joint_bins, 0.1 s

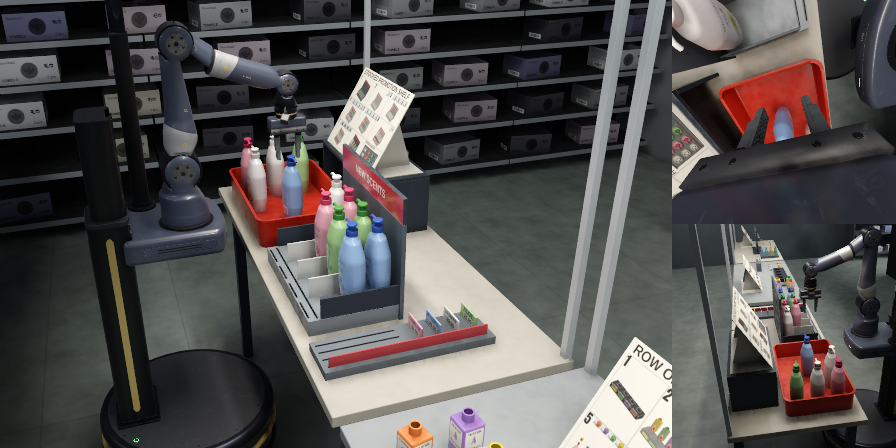R joints 0 8 102 0 70 90, 388 1 1085, 0 0 -100, -100 0 0, 50. Torso joints 530. Base. Camera -111 -1963 1799, 29 86 -43, 95 -32 -1

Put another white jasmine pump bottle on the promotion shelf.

113 128 128 128 128 143 116 128 128 128 128
